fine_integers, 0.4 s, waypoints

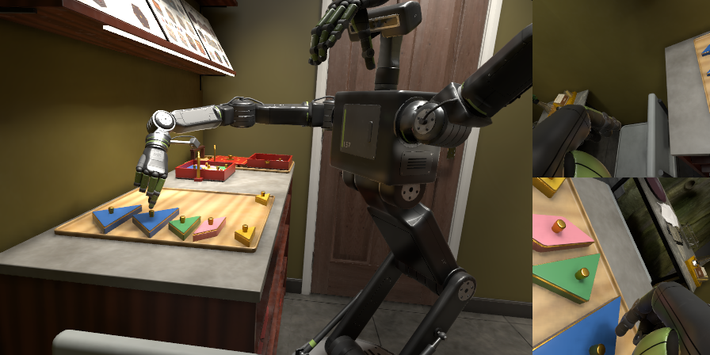R 653 -115 930, 25 -1 -97, 3 100 0, 13, tips 15 27 124, 15 67 126, 7 43 74, -10 40 66, -22 39 59. L 343 255 1275, 0 0 -100, -100 0 0, 96, tips 15 12 123, 21 -106 124, 4 -106 125, -13 -107 122, -28 -104 102. Base. Camera 705 789 1196, -38 -90 -22, -93 38 4
65324,-11477,92998,432,28866,-49,1348,1541,2673,12396,1543,6711,12566,654,4331,7395,-1006,4040,6579,-2160,3912,5923,34305,25516,127516,22214,-22184,12,9600,1503,1197,12309,2112,-10565,12424,400,-10619,12530,-1256,-10691,12154,-2816,-10436,10223,0,0,0

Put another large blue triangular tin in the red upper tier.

65198,-11621,93011,636,28803,-79,1386,1555,2630,12396,1528,6790,12490,649,4362,7349,-1008,4055,6469,-2101,3905,5825,34344,25559,127491,22218,-22196,14,9600,1503,1197,12309,2112,-10565,12424,400,-10619,12530,-1257,-10691,12154,-2817,-10436,10223,52,9,6
